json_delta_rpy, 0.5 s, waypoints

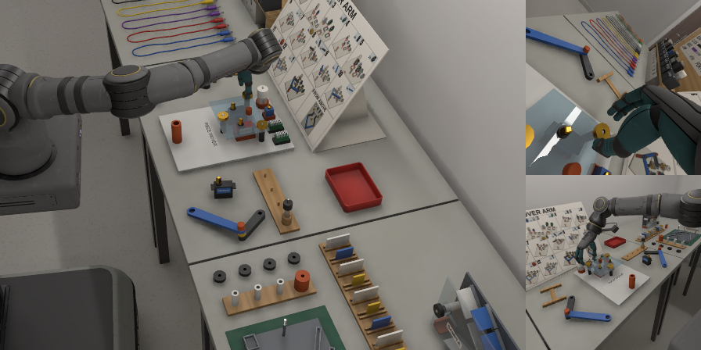R 569 170 83, 0 0 -100, -7 100 0, 39, tips 13 14 104, 17 65 106, 4 66 105. Camera 353 -1159 1134, 14 69 -71, 99 -16 4

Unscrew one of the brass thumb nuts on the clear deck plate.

{"arm": {"position": {"x": -6.0, "y": -16.6, "z": 4.0}, "rotation": {"roll": 0.3, "pitch": 0.0, "yaw": -36.6}, "thumb": {"thumb_x": 0.1, "thumb_y": -0.4, "thumb_z": 0.0}, "index": {"index_x": 0.0, "index_y": 0.1, "index_z": 0.0}, "middle": {"middle_x": 0.0, "middle_y": -0.8, "middle_z": 0.2}}}
